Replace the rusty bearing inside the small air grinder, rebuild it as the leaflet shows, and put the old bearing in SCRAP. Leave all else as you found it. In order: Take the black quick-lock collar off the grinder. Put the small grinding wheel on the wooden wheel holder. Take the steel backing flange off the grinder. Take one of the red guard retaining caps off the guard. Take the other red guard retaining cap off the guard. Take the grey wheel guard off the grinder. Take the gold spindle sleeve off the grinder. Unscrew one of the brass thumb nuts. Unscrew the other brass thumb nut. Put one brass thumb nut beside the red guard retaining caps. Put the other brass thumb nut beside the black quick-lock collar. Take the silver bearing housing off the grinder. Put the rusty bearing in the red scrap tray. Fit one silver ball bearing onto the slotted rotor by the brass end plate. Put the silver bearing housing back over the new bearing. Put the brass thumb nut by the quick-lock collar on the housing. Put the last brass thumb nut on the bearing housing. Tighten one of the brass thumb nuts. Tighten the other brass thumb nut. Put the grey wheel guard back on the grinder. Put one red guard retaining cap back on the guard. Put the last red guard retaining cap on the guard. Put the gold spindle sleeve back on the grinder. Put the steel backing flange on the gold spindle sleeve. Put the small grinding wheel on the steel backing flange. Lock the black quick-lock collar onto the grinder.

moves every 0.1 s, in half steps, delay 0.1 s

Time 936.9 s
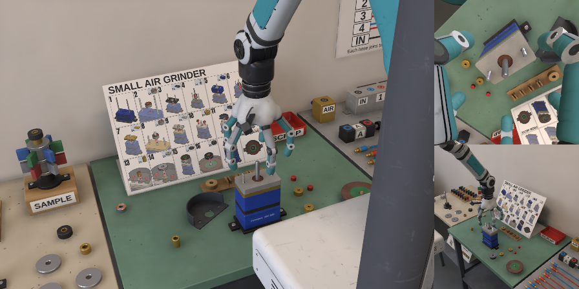C532 R513643472500600500465500594119t500431647i565479647m539554647r460555647l436479647e544506409

Rt500501500r499500500
Rt500501499i504499500r497505500l495499500
R501502497
R501516497
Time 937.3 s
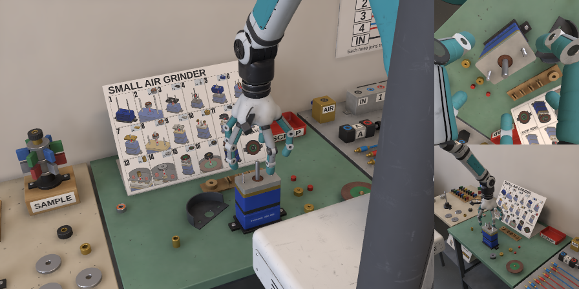C532 R513643472500600500465500594116t500433647i562480647m538553647r461553647l438480647e543506410

R501532497500498500500
R502544499
R502550499
R502548499
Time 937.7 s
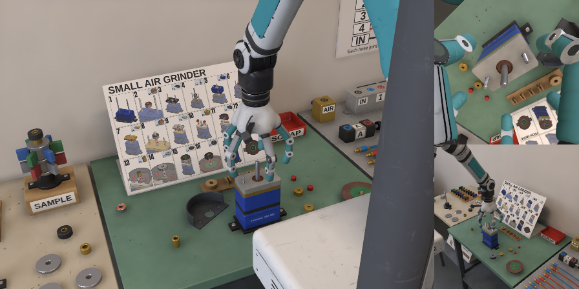C532 R513651472500600500464500593116t500434646i562480647m538553647r462553647l438480647e541510415

R503540497
R503530497
R504520499
R502508499
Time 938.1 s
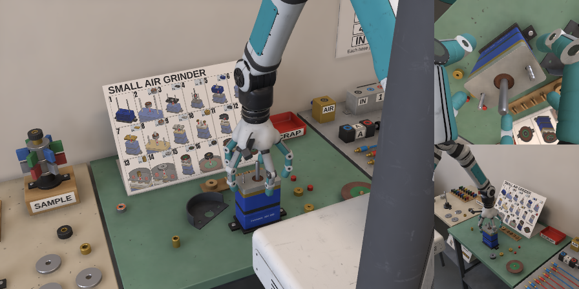C532 R513659472500600500464500593116t500434646i562480647m538553647r462553647l438480647e539514419

hold
hold
hold
Rt500506500i497501500m498497500r501498500l502501500
Rt500509500i494502500m496494500r503495500l506502500
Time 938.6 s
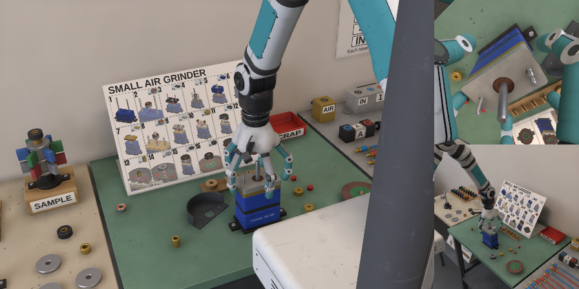C532 R513660472500600500464500593116t500434646i562480647m538553647r462553647l438480647e539514419

R504500499t500512500i491503500m494492500r505492500l509503500
Rt500509500i490503500m494491500r507491500l511503500
Rt500507500i489503500m493491500r507491500l511503500
Rt500507500i489504500m493490500r507491500l498499500
